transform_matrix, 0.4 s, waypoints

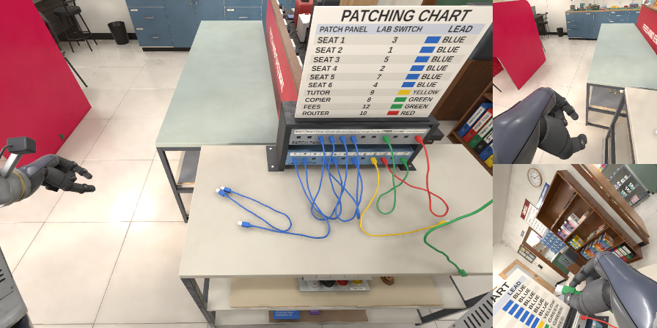R 420 -496 1221, 100 4 -3, 4 -100 7, 2, tips 17 35 125, 16 58 126, 6 45 63, -10 43 56, -22 42 51. L 457 370 1063, 28 -45 -85, -85 -53 0, 15, tips 15 -26 124, 15 -68 126, 6 -43 74, -10 -40 66, -21 -39 60. Base. Head 0 47. Camera 112 0 1493, 68 0 -73, 0 -100 0
right matrix: 0.028 0.037 0.999 0.420 0.072 -0.997 0.035 -0.496 0.997 0.071 -0.031 1.221; gripper: 0.002; thumb: 0.017 0.035 0.125; index: 0.016 0.058 0.126; middle: 0.006 0.045 0.063; ring: -0.010 0.043 0.056; little: -0.022 0.042 0.051
left matrix: 0.454 -0.845 0.283 0.457 -0.716 -0.534 -0.449 0.370 0.531 0.002 -0.847 1.063; gripper: 0.015; thumb: 0.015 -0.026 0.124; index: 0.015 -0.068 0.126; middle: 0.006 -0.043 0.074; ring: -0.010 -0.040 0.066; little: -0.021 -0.039 0.060
base: 0.000 0.000 0.000
head: -0.001 0.820

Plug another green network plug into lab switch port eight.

right matrix: 0.352 0.019 0.936 0.510 0.091 -0.996 -0.014 -0.457 0.932 0.090 -0.352 1.112; gripper: 0.000; thumb: 0.018 0.051 0.120; index: 0.018 0.042 0.120; ring: -0.011 0.043 0.055; little: -0.021 0.041 0.051
left matrix: 0.453 -0.845 0.283 0.457 -0.716 -0.534 -0.450 0.369 0.531 0.002 -0.847 1.063; thumb: 0.015 -0.025 0.124; middle: 0.006 -0.043 0.075
head: -0.004 0.819
